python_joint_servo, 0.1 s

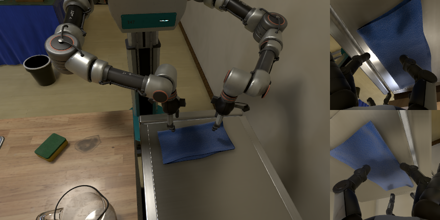R joints 77 15 -94 80 -103 67 95, 556 32 935, 12 21 -97, -88 47 -1, 60, tips 0 -40 145, 23 103 129, 0 38 146, -23 102 129. L joints 77 38 -91 80 -95 78 10, 587 211 935, -2 -5 -100, 85 -53 1, 60, tips 0 39 145, 23 -103 129, 0 -38 147, -23 -103 129. Torso joints 785. Base. Camera 1025 -161 1578, -63 19 -75, 23 97 6
right.servo_j([1.350, 0.264, -1.636, 1.402, -1.791, 1.173, 1.661])
right.gripper.move(0.060)
right.move_thumb(0.000, -0.040, 0.145)
right.move_index(0.023, 0.103, 0.129)
right.move_middle(0.000, 0.038, 0.146)
right.move_ring(-0.023, 0.102, 0.129)
left.servo_j([1.344, 0.667, -1.593, 1.389, -1.666, 1.358, 0.173])
left.gripper.move(0.060)
left.move_thumb(0.000, 0.039, 0.145)
left.move_index(0.023, -0.103, 0.129)
left.move_middle(0.000, -0.038, 0.147)
left.move_ring(-0.023, -0.103, 0.129)
torso.move(0.785)
base.move(0.000, 0.000, 0.000)

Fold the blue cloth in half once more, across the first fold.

right.servo_j([1.366, 0.202, -1.654, 1.392, -1.859, 1.169, 1.963])
right.gripper.move(0.061)
right.move_middle(0.000, 0.039, 0.146)
left.servo_j([1.359, 0.583, -1.601, 1.303, -1.673, 1.370, -0.069])
left.move_thumb(0.000, 0.040, 0.145)
